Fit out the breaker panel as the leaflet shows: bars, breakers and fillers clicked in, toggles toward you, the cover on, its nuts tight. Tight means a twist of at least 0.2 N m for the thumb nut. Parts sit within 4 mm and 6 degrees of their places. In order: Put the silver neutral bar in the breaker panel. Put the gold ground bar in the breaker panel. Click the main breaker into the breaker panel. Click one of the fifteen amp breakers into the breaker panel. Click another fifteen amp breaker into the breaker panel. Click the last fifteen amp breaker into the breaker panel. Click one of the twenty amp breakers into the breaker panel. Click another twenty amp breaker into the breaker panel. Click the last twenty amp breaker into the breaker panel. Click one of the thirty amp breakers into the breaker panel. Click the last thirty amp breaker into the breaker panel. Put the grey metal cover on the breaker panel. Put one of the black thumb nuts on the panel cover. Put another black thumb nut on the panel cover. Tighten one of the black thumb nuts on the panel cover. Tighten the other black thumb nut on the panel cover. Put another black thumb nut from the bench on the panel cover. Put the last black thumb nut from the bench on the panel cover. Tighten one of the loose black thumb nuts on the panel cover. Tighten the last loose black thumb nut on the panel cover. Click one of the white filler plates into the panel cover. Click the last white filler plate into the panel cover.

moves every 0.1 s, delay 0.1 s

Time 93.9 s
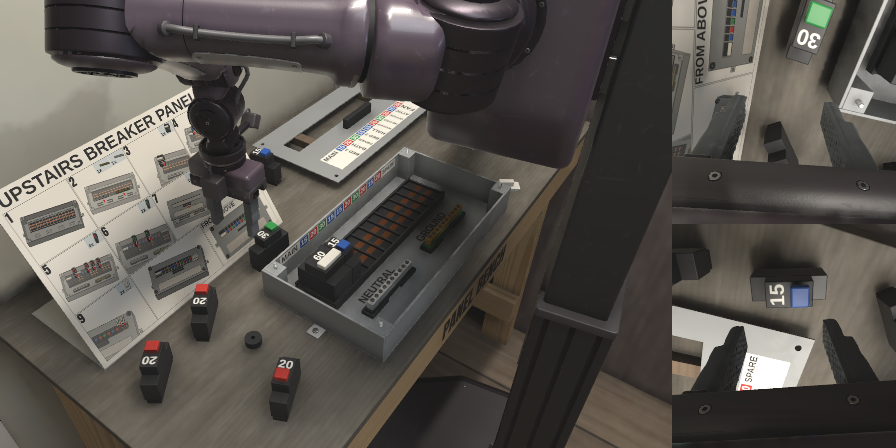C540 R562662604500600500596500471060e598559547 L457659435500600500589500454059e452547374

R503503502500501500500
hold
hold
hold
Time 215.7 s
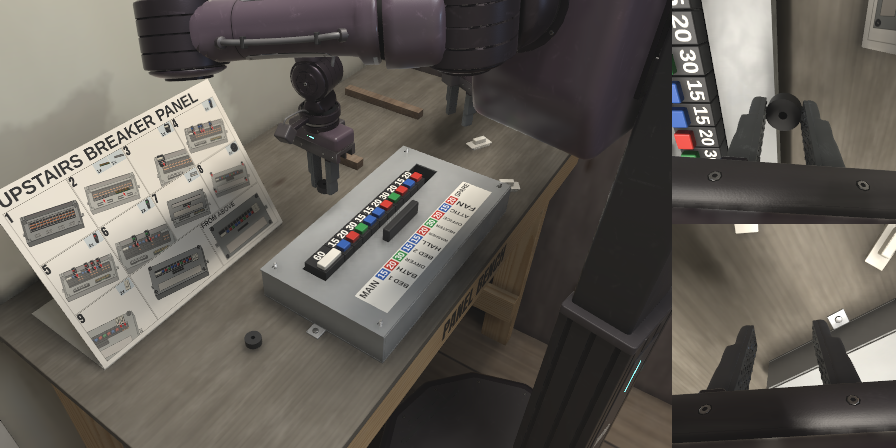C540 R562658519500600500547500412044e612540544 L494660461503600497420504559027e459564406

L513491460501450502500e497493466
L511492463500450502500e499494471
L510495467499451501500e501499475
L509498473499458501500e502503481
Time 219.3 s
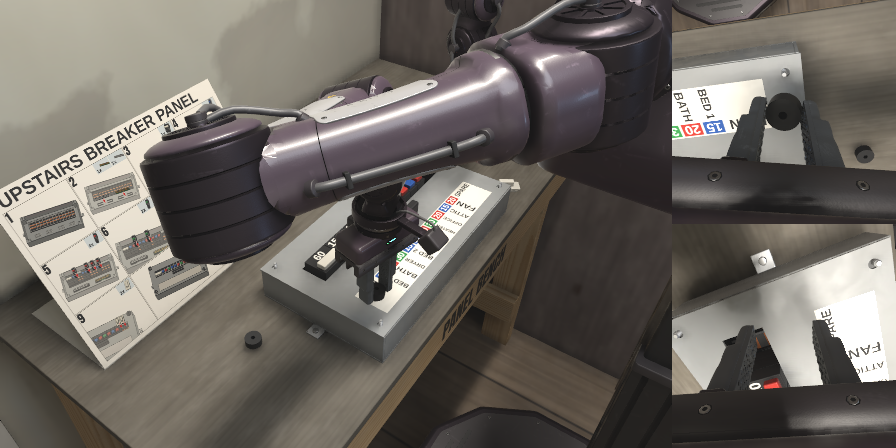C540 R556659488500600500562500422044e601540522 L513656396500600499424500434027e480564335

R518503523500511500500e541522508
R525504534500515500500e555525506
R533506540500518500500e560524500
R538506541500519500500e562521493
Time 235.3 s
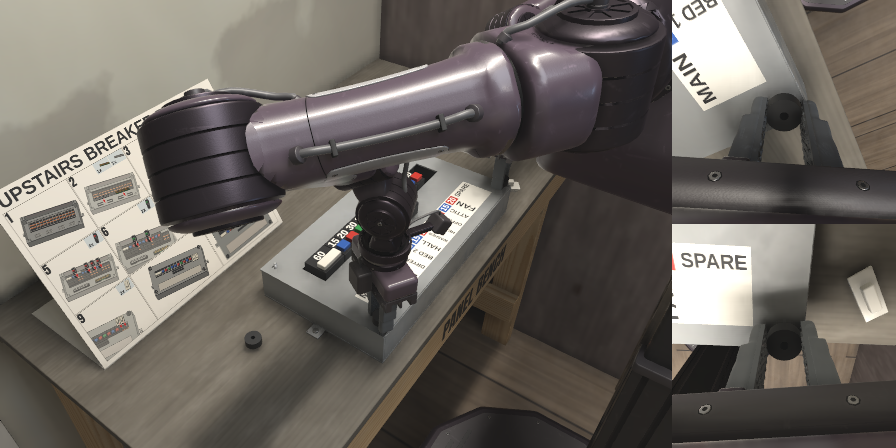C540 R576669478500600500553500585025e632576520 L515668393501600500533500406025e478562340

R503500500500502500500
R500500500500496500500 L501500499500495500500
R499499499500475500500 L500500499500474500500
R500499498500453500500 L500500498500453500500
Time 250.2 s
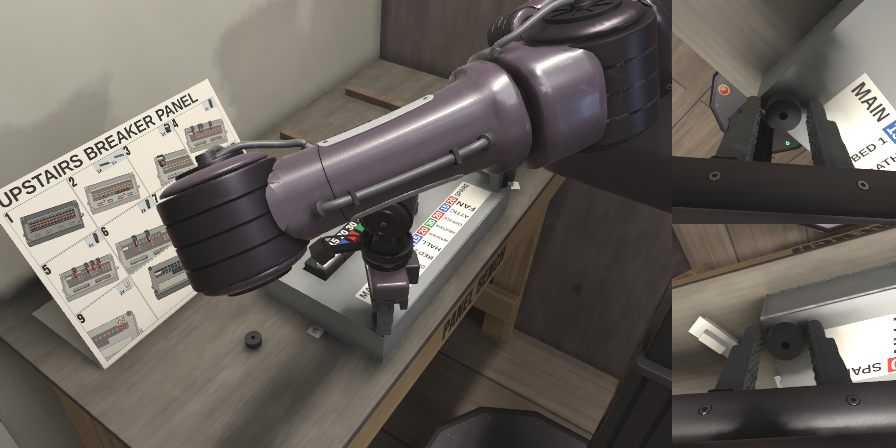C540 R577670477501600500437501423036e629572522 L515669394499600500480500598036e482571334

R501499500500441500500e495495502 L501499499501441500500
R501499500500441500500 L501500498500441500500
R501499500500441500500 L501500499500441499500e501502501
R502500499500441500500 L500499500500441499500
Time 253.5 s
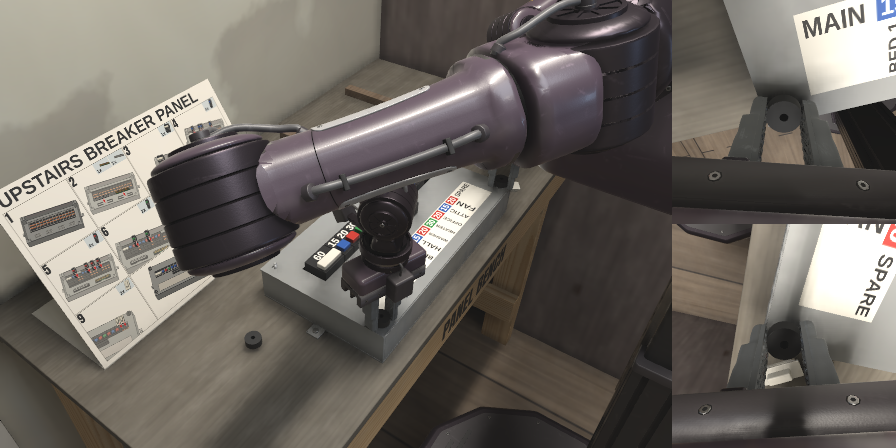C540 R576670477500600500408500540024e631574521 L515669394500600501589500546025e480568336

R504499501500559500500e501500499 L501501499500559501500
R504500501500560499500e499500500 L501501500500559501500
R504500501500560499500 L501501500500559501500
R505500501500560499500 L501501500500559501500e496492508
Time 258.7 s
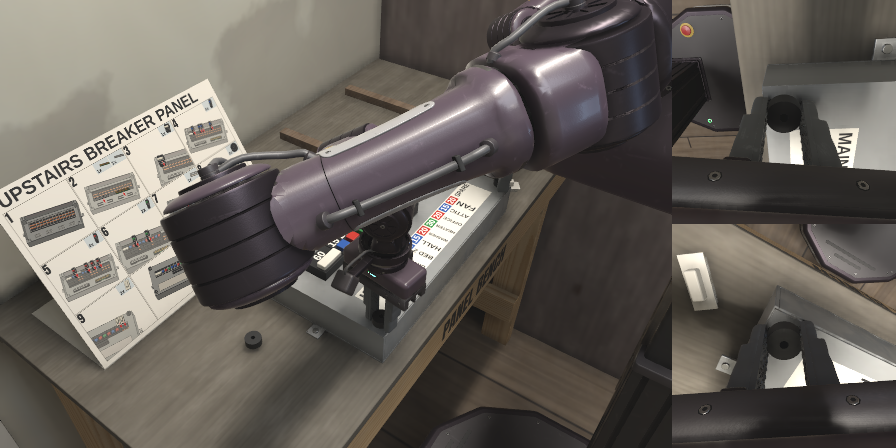C540 R577670477501600500472500404024e629572522 L515669394500600500444500583024e482572333

R502500500500560500500 L500500500500559501500
R502499500500560500500 L500499500500559501500
R502499500501560500500 L500499500501559501500e497493503
R502499500501560500500 L500499500501559501500
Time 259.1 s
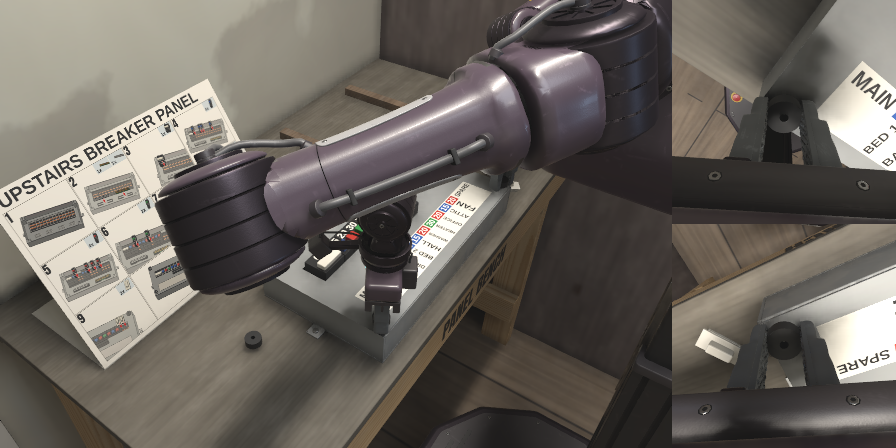C540 R577670477501600500412500452024e629573522 L515669394500600500519500598024e481571334

R503499500500561500500 L500499500501559501500
R503499500501560500500 L500498500501559501500
R503499500501560500500e500501500 L500499500501560501500e497493504
R503499500500560500500 L500499500501559501500
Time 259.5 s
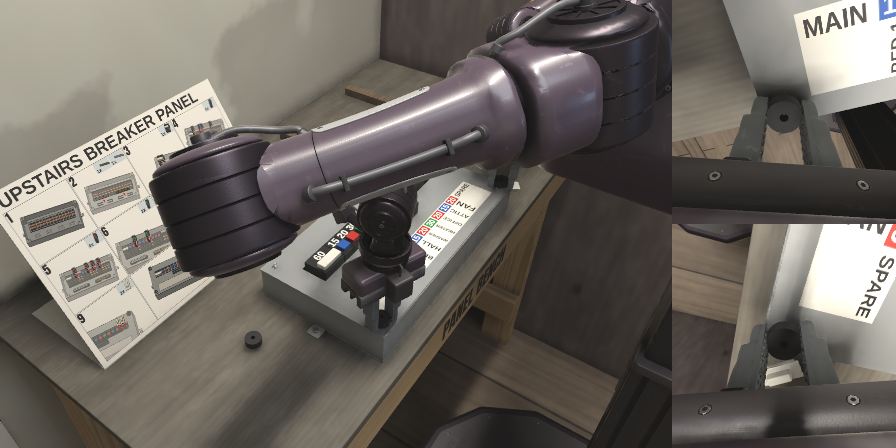C540 R576670477500600500408500539024e631575521 L515669393500600500589500546024e480568336

R504499500500560500500 L500499500501559501500
R504499500500560500500 L500499501501559500500
R504499500500560499500 L501499500500559500500e497492508
R504499499500561499500 L501499500500560501500
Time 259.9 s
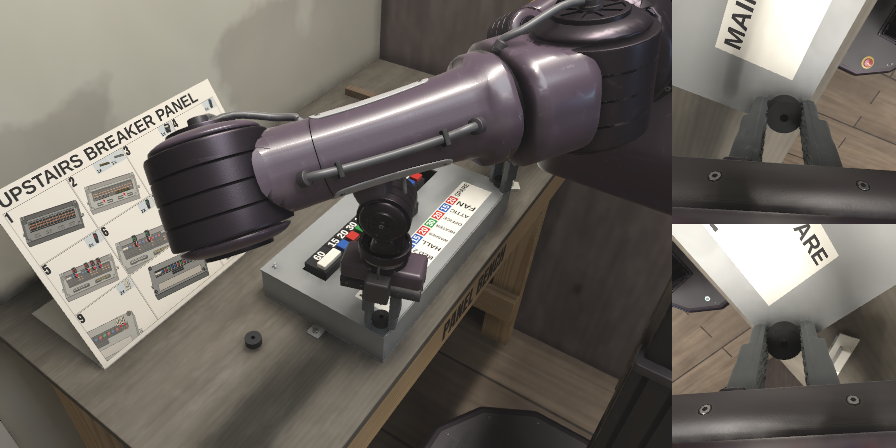C540 R576670478499600500472500596025e632575521 L515669393501600501592500461025e479566338

R503500499500562500500 L500499499500561501500
R502500500500557500509e501501499 L500499500500557500509
R502500501500536499500 L499499500501536500500
hold
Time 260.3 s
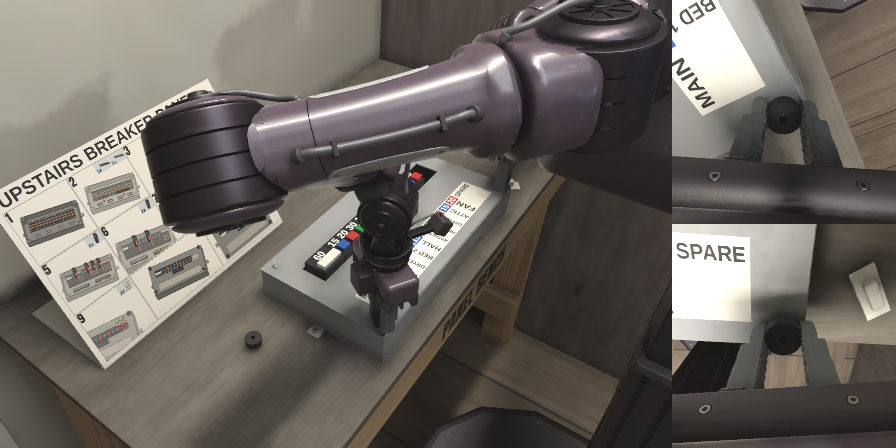C540 R577670477500600500554500584025e632576520 L515669393501600500530500405025e478562341

R501500502500504500500
R501500501
hold
hold
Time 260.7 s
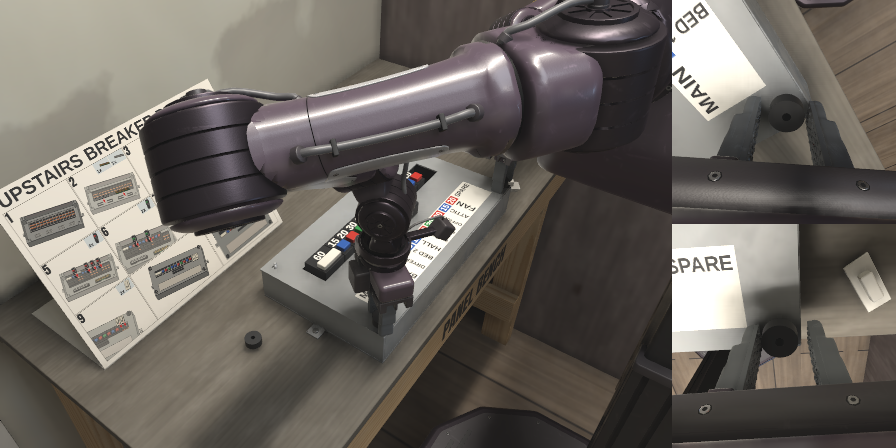C540 R577671478500600500557500582036e633576520 L515669394500600501529501404035e478562340

hold
hold
R500499499500475500500 L501500499500476500500
R500499499500450500500 L501500499500451500500e502505499
R500499499500442500500 L501500499500442500500
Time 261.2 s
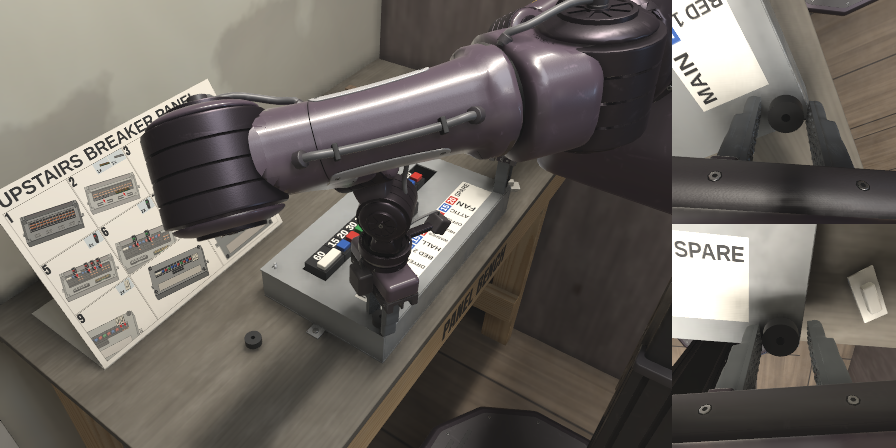C540 R577670478500600500534500594036e633576520 L515669394500600501552501414035e478563340

R500500499500442500500 L501499499500441500500
R501500499500442500500e495496502 L501500499500441500500
R501499499500441500500 L501500499500442500500
R501499499500441500500 L501500500500442500500
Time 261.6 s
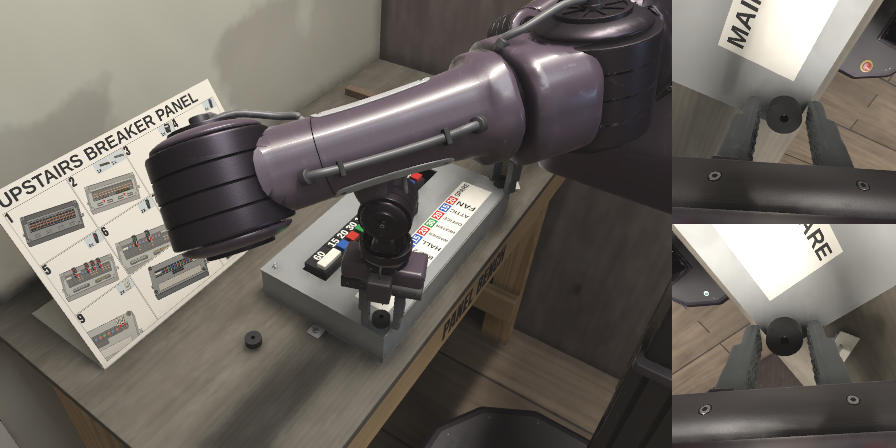C540 R577670478500600500439501579036e631575521 L515669394500600501600500497035e480566337

R501499499500445500464 L500500500500445500464e501505497
R501499499500466500500 L500500499500465500500
R500499499500488500500 L501499499
hold
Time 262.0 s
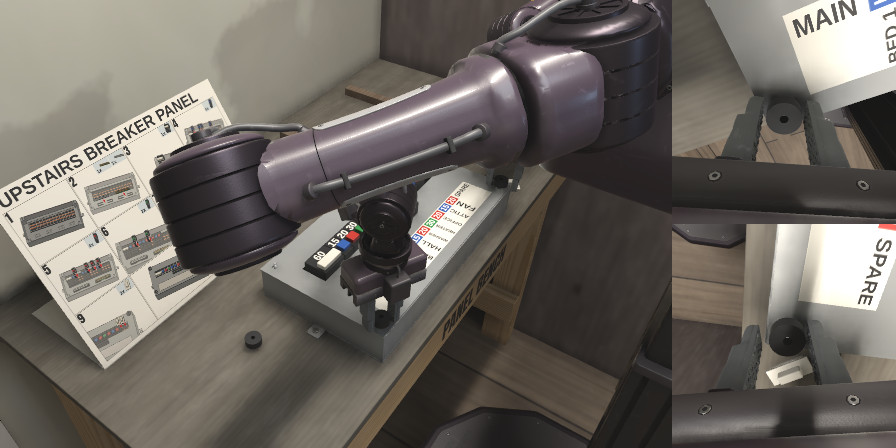C540 R577670477501600500408501538036e631574521 L515670394500600500588500548025e480568336

L501499500
R503500499
R503500499500504500500 L501499500501504500500
R503500499500525500500 L501499500501525500500
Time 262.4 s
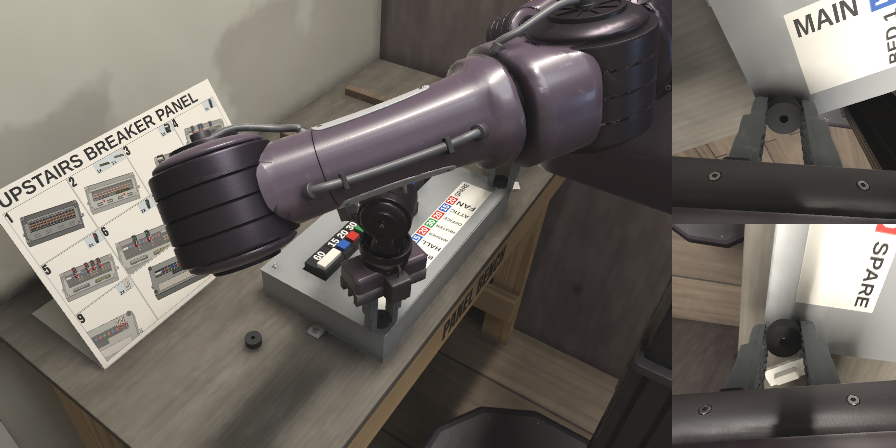C540 R576670477500600500408500540025e631574521 L515670394500600501589500546024e480568336

R503500499500547500500 L500499499500547501500e497493505
R504501500500557500500 L500499498500557501500
R504501499500561500500e501501499 L500499498499560501500
R503501499500561500500e500500500 L500499498499560501500
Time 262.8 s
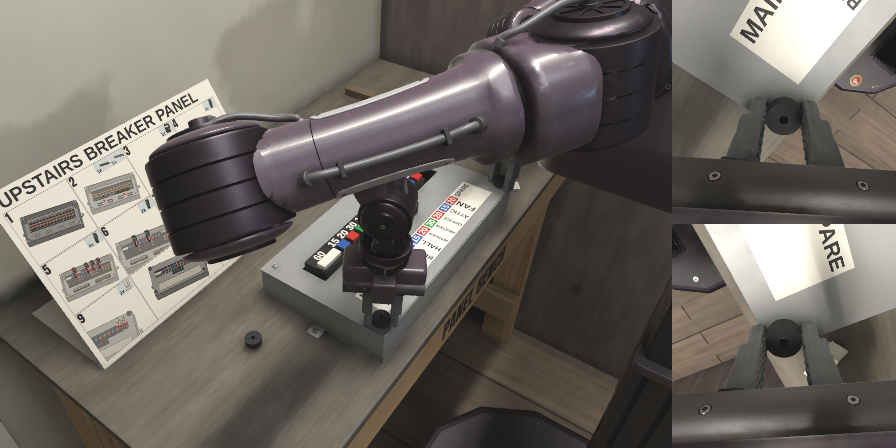C540 R577670478500600500462500593026e632575521 L515670394500600501596500470026e479565338

R501500499500560500500 L500499499500560500500
R500500499500561500500 L500500499500560500500
R500500499500557500500 L500500499500556501500e497492509
R500500500500535500500 L500500499500535501500
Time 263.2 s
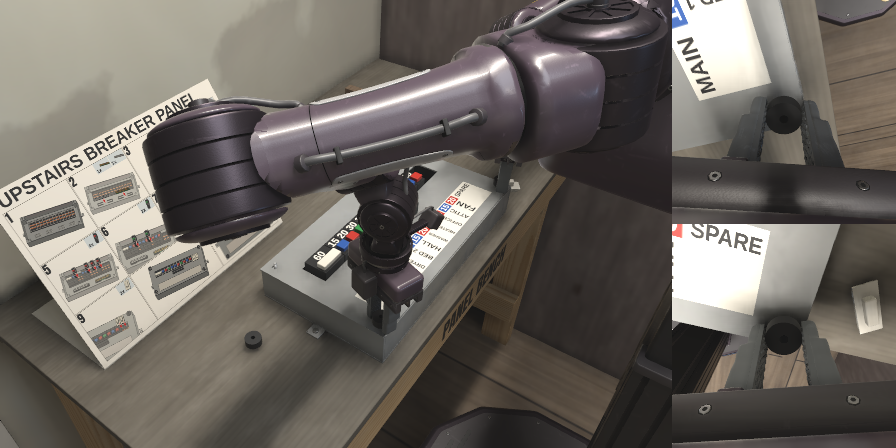C540 R577670478500600500538500592026e632576520 L515670393500600501547500412026e479563339

R501500500500513500500 L500500500
L501500500500502500500
hold
R501500501501501500514 L501500500500501500514
L501500500500501500513
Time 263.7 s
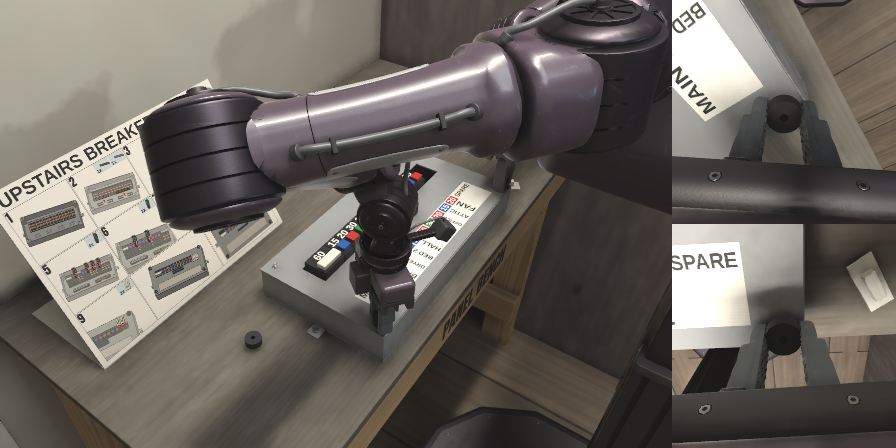C540 R577670477500600500556500583024e633577520 L515670393500600500529500404024e478562341

hold
hold
hold
R501500499
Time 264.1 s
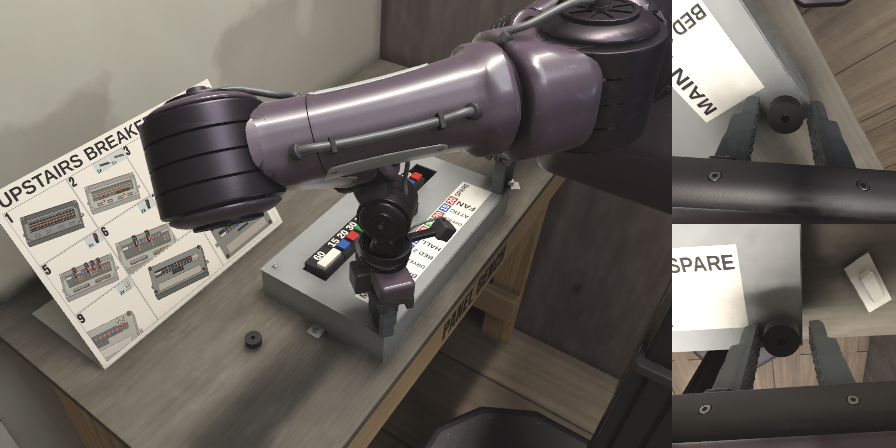C540 R577671478500600500556500583038e633577520 L515670394500600500528500404037e478562341

hold
hold
L500499499
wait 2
R501492500 L501498499
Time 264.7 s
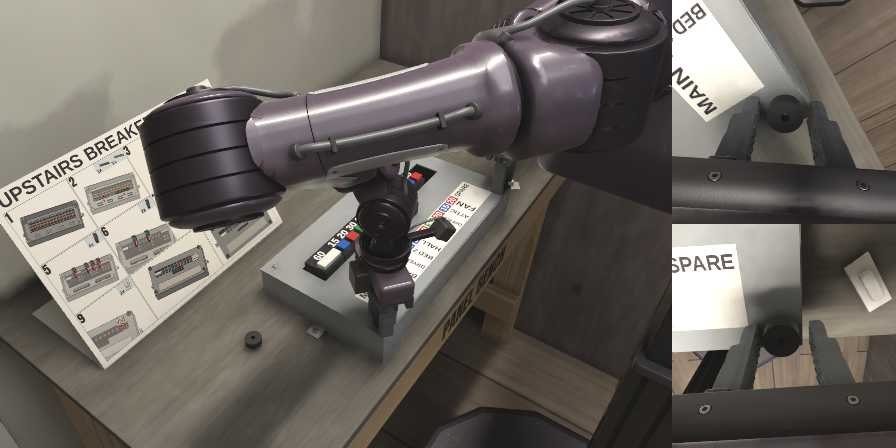C540 R577671478500600501556500583038e633577520 L515670393500600500528500404037e478562341

R501484501 L501496499
R503479507500501500500 L501493499
R505478516500503500500 L502490499
R510481529500507500500 L500487499
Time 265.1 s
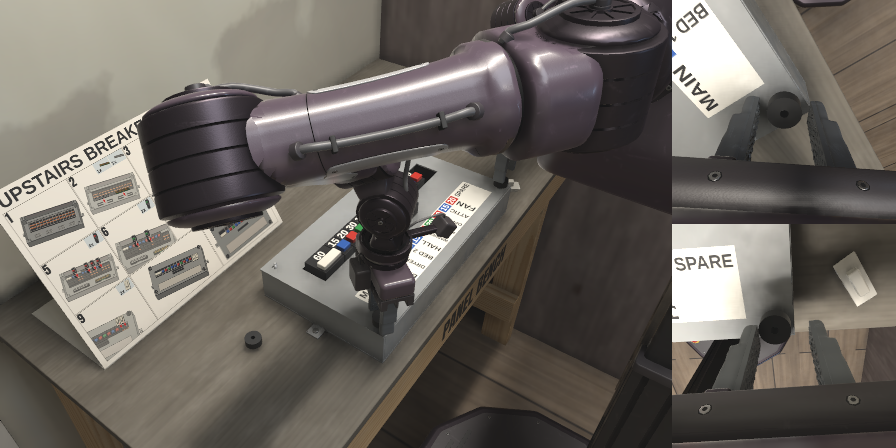C540 R578662482500600500558500581038e636572520 L515667393500600500528500404037e478560340

R515487541500512500506 L498485500500498500500
R517494549500515500500 L495487500500490500500
R517499552500517500500 L491490501500481500500
R515501551500518500500 L487492501500468500500
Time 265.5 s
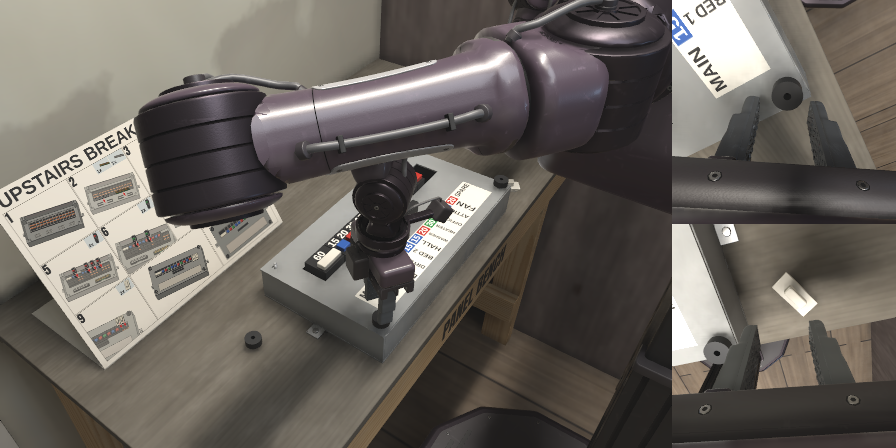C540 R585659502500600500574500567038e651561517 L513661394500600501542500409037e479558337

R513501550500518500500 L483495501500456500506
R514503551500518500500 L479498500500450500500e503498492
R516504552500518500500 L477500499500449500500
R517505551500518500500 L474502501500449500500
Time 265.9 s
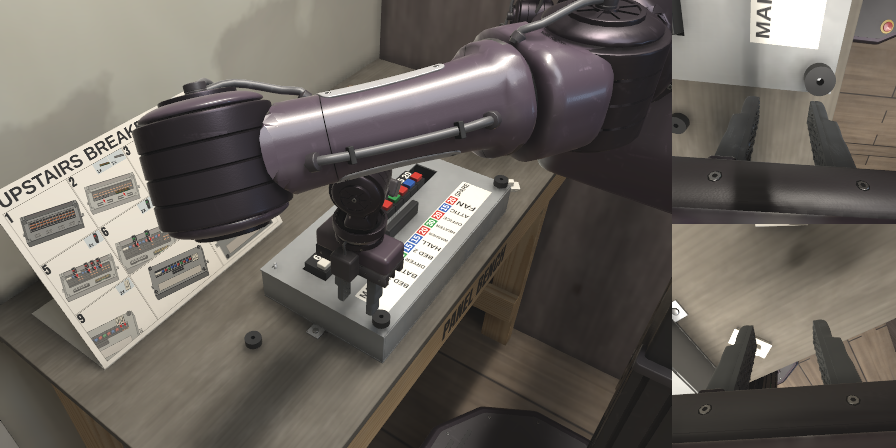C540 R591661525500600500590500544044e656557514 L504660394500600501591500459043e480557333

R517505550501518500500 L472505501500448500500
R516506548501518500500 L471507501500448500500
R515507547500518500500 L472509501500449500500e500504501
R515507549500518500500 L473509500500449501500e499503501
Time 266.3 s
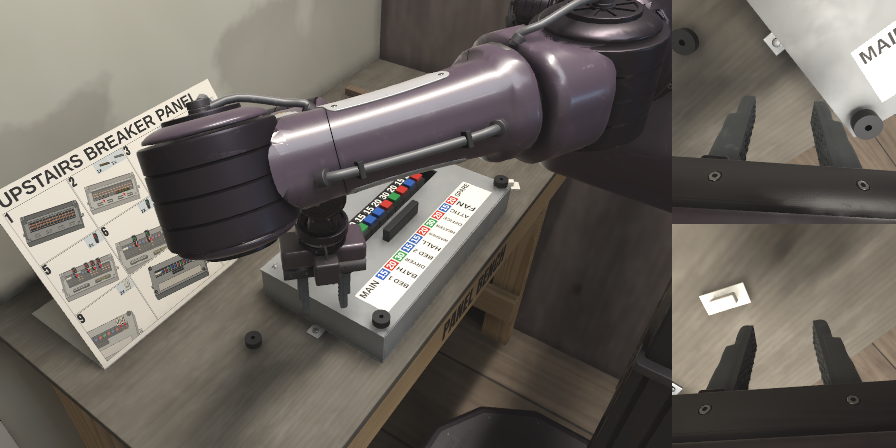C540 R597663544500600500598500521044e655558515 L493663395500600500596500527043e481559331

R516508550501518500500 L473509500500449501500e499503502
R517512548501518500500 L473509500500448500500
R516516544501518500500 L474509500500448500500
R513518536501516500500e474516509 L476509500500449501500
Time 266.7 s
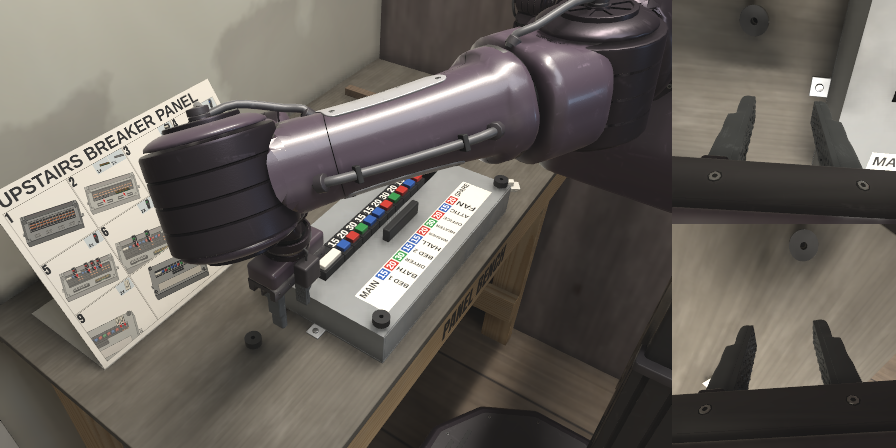C540 R604668566500600499600500494044e649563517 L481667396500600500549500587043e481561331

R509518527501513499500e473515508 L478509499501449501500
R505514516501508499500e479512505 L481509499501449500500
R503510506501503500500 L483508500500449500500
R502504501501501500500 L487507500500450500500
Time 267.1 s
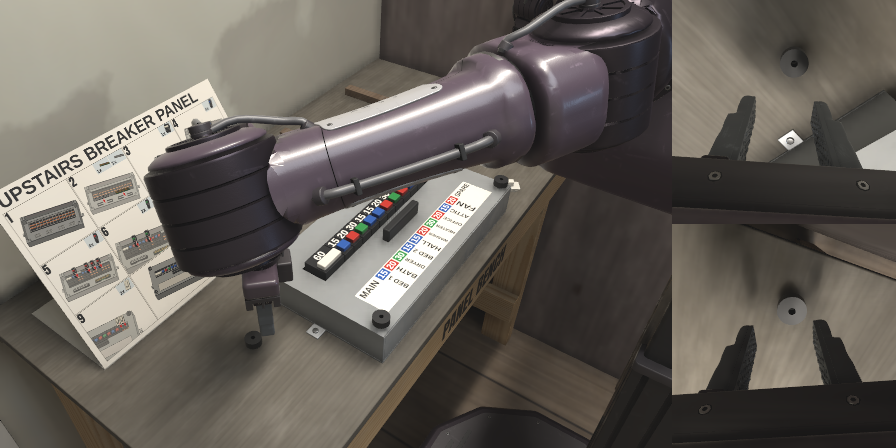C540 R607676577500600500597500477044e638569520 L470671397500600500464500593043e481565333

L491506500500454501500e499506506
L493505500500465501500e499504505
L495505500500477500500e499504505
L497505499500488500500
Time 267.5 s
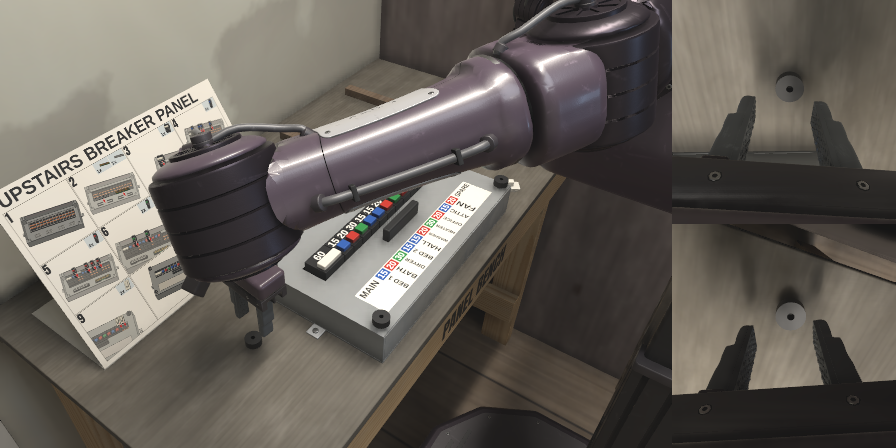C540 R608677577500600500597500477044e638569520 L467674397500600499423500564043e481567334

L498504499
R500499498
hold
hold
hold
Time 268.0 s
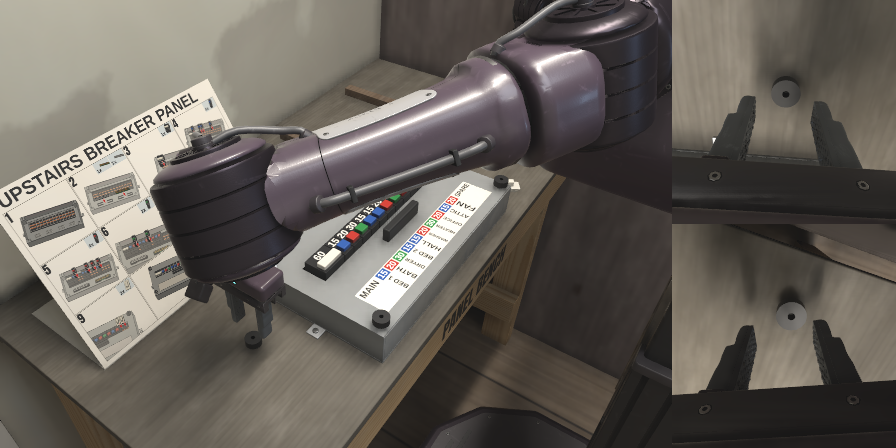C540 R607677577500600500597500477044e638569520 L467675397500600499419500559043e481568335

hold
hold
R499498498
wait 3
L500505498501500500500
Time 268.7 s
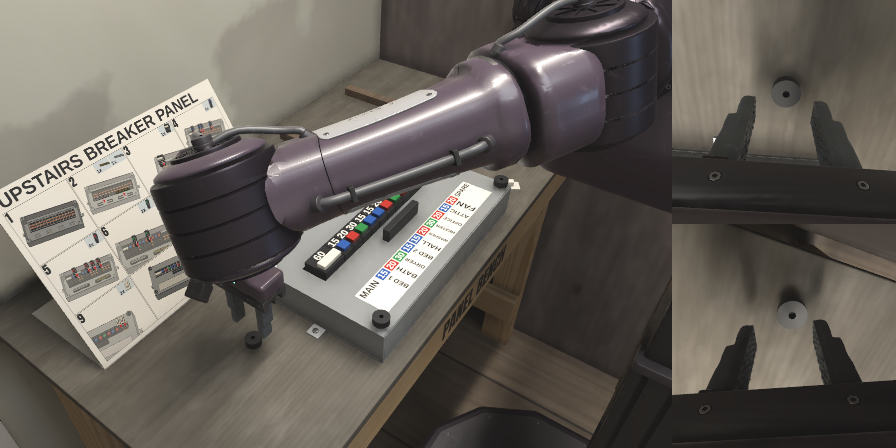C540 R607677577500600500597500477044e638569520 L466675397500600499419500559043e481568335

L499511498
L499517498
L499520499
L500516499
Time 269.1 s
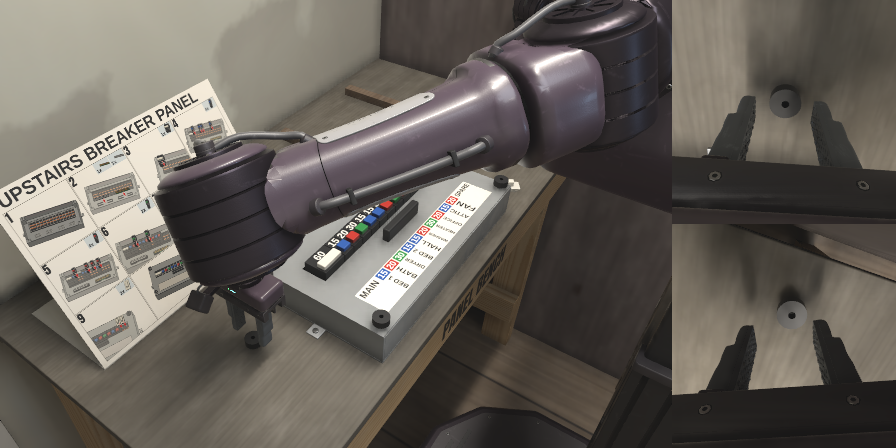C540 R607677577500600500597500477044e638569520 L466681397500600500419500559043e481570336

L501510499500500500460
L500504499500500500460
L500501499501500500460
hold
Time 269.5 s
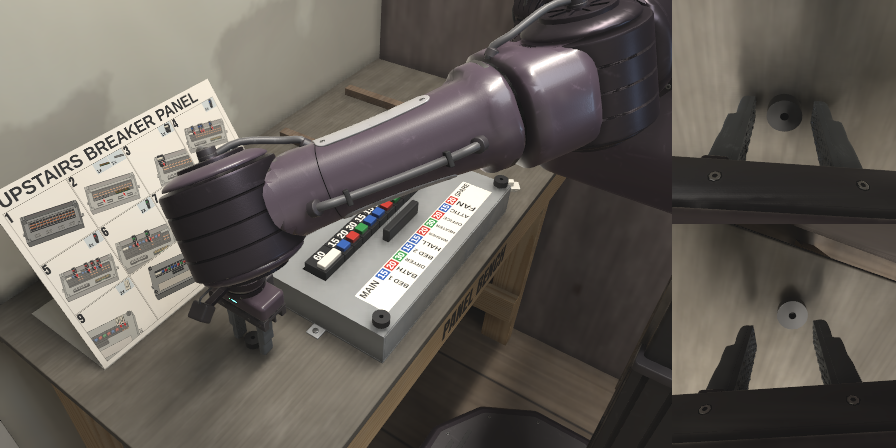C540 R607677577500600500597500477044e638569520 L466685397500600500419500559030e481572337

L501500498500500500470
hold
hold
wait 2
R503503499 L500497499
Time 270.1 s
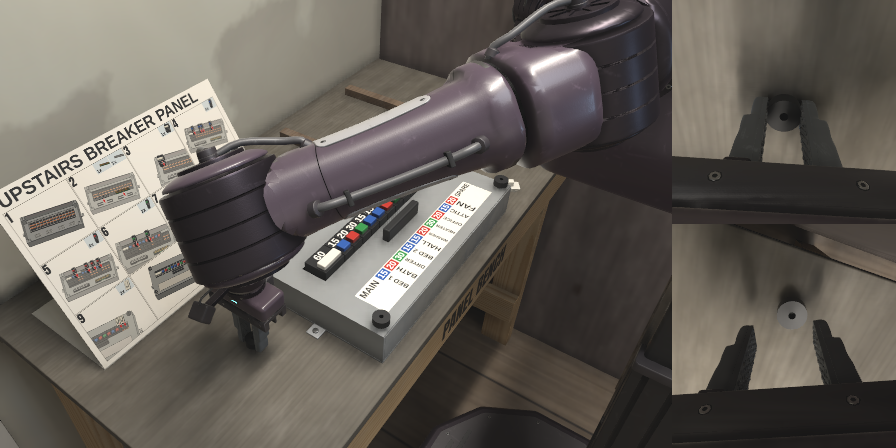C540 R607677577500600500597500477044e638569520 L466685397500600500419500559024e481572337

R505508500 L500493499
R505514501 L500487501
R504517500500501501500 L501482504500498500500
R502513500 L503477511500489500500
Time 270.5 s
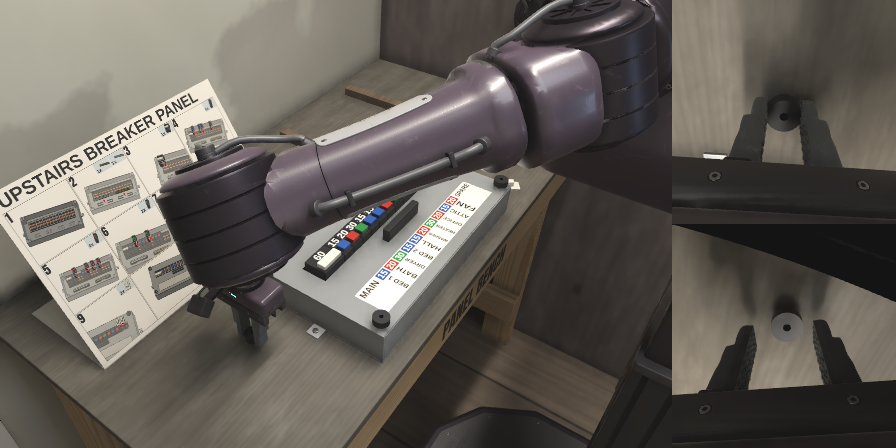C540 R609682578500600500597500477044e636571520 L466681398500600500419500558024e481571336

R502507499501500500460 L505474519500478500500
R501503498501499500460 L506473525500464500500e495498516
R501500499500500500460 L507474528500453499500e494497520
L506475528500448499500
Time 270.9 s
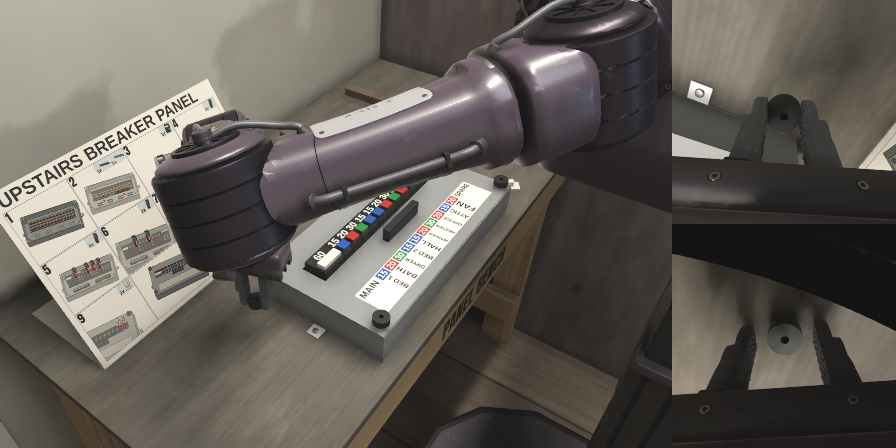C540 R609685578499600500597501477044e635574520 L468670407499600500402499520024e480569339

R500499498500500500460 L504477527500447500500
L504480522500446500500e496498520
L504483518500448500500e495490520
L503487514500457500500e496490517
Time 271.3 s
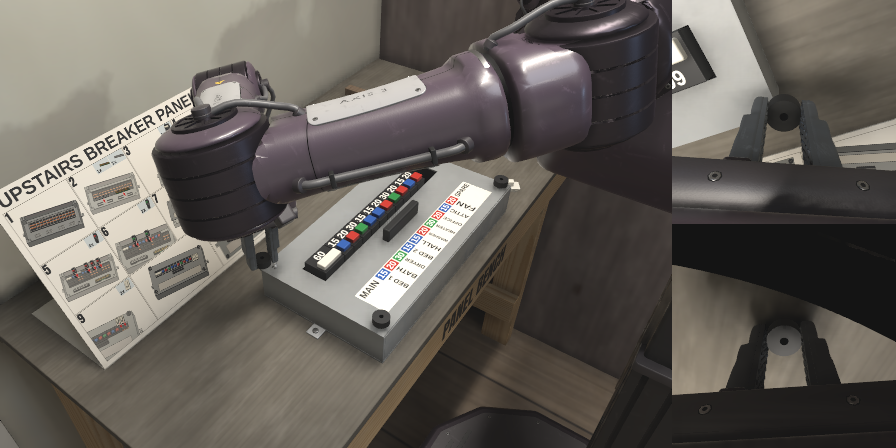C540 R609685578499600500597501477025e635574520 L470660419500600500423500436024e477568349

L502490511500468499500e498495513
L501493507501482499500e498495511
L501496504501493500500e498494509
L501498501e499497506
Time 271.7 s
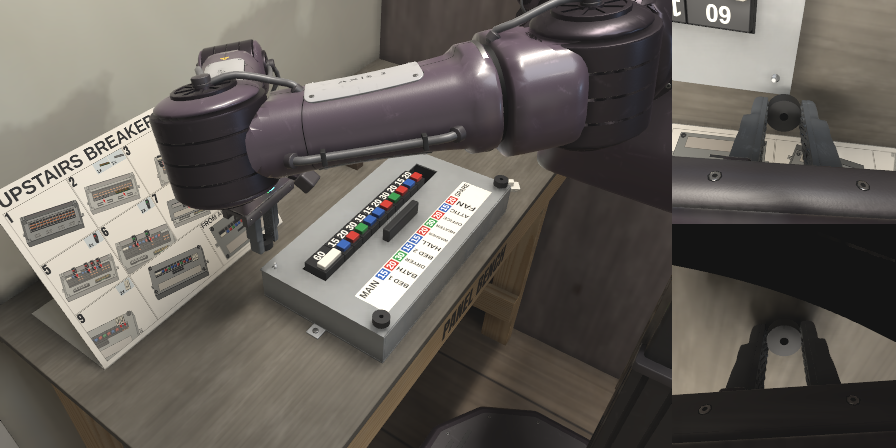C540 R609685578500600500597500477025e635574520 L470657423500600500447500415024e476565353

L501499500500500500500e500501504
hold
hold
R500497498 L501504499500497500500
